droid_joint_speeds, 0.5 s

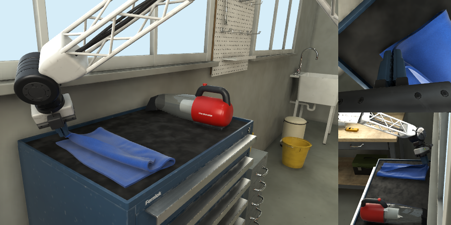R joints -33 20 17 87 -38 60 83, 839 408 1011, 32 -43 -85, -53 -82 22, 3. Camera 191 769 1267, 58 -77 -28, -79 -61 3

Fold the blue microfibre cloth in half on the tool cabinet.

[0.00, 0.02, 0.00, -0.01, 0.00, -0.01, 0.00, 0.74]
